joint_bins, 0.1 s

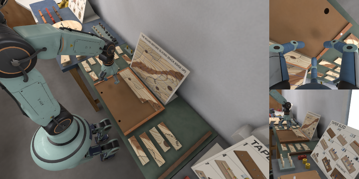R joints -26 -7 124 -5 51 -73, 294 147 60, 0 3 -100, -20 98 3, 58, tips 0 -37 139, 32 18 139, -32 18 138. Torso joints 139. Base. Camera 208 -352 693, 23 49 -84, 90 -44 0

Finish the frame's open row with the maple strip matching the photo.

117 126 132 123 127 103 104 128 128 128 128 128 128 128 128 128 128 128 128 128
